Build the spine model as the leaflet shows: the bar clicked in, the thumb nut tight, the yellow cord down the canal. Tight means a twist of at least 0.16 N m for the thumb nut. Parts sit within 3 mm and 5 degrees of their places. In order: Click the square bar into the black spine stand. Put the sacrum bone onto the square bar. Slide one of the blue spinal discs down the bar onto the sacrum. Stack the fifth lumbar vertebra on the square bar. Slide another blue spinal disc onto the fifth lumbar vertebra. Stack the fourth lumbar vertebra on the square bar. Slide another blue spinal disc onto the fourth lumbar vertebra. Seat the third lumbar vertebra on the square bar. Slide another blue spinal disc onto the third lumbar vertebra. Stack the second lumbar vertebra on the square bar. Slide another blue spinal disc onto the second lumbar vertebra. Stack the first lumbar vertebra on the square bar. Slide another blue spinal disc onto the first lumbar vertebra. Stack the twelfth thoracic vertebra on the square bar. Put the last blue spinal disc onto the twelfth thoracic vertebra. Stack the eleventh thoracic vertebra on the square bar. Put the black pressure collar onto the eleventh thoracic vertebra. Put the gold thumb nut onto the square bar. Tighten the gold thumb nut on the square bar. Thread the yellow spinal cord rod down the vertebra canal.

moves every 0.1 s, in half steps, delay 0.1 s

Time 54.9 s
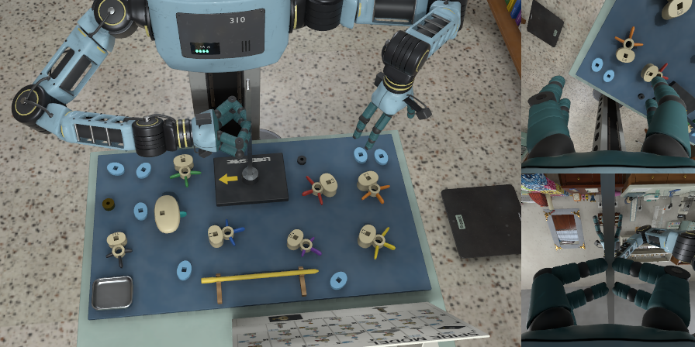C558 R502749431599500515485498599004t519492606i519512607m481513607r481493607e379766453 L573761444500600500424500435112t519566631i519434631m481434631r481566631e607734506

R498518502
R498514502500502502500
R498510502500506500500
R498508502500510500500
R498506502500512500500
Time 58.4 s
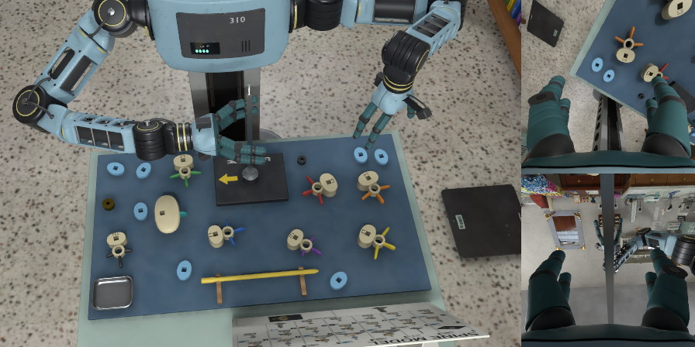C558 R502752431599501515485498599112t519434631i519566631m481566631r481434631e379767454 L573761444500600500424500435112t519566631i519434631m481434631r481566631e607734506

R413520515497482506500
R414528525496464512500
R432530527493446519500
R451526522489432523500
R464524515486424526500
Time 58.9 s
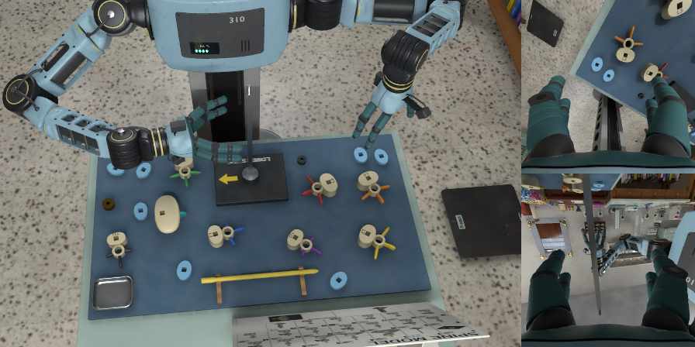C558 R487757435594508534466498594112t519434631i519566631m481566631r481434631e373766460 L573761444500600500424500434112t519566631i519434631m481434631r481566631e607734506

R468524512482422526500
R470524510480422526500
R471524508477422521500
R471524504475422519500
R472524498474422517500
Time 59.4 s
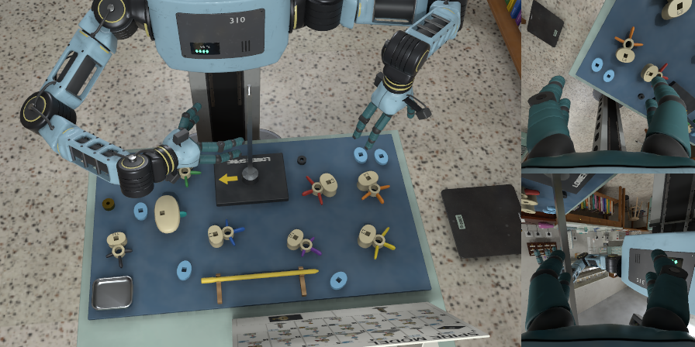C558 R480762438561528574423499564112t519434631i519566631m481566631r481434631e386764446 L573761444500600500424500435112t519566631i519434631m481434631r481566631e607734506

R473524492472422516500e596454442
R474524486470422512500e590430445
R478522483469420508500e579384450
R479520477467422506500e578342456
R479518473467422502500e588318473
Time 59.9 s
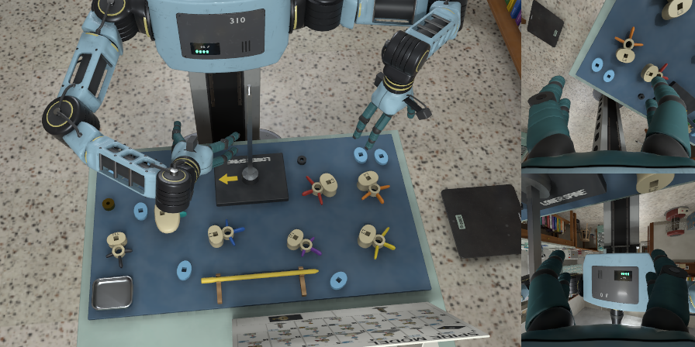C558 R474768436513547587401500515112t519434631i519566631m481566631r481434631e404753435 L573761444500600500424500434112t519566631i519434631m481434631r481566631e607734506

R478516467468426500500e594330494
R478514465468426496500e594364508
R479514463467426492500e579402517
R480514465469424488500e564432517
R482516467472424486500e548444518
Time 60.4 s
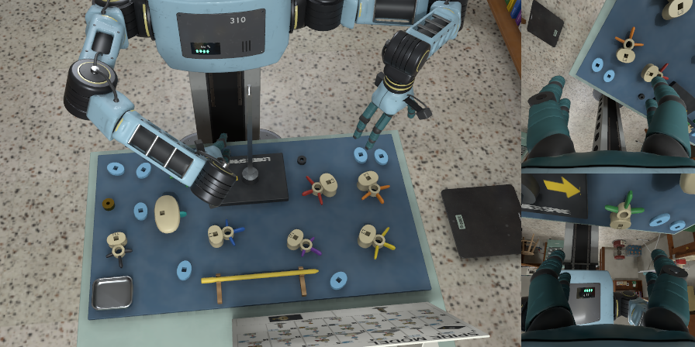C558 R469772428472565570407500463112t519434631i519566631m481566631r481434631e421723432 L573761444500600500424500435112t519566631i519434631m481434631r481566631e607734506

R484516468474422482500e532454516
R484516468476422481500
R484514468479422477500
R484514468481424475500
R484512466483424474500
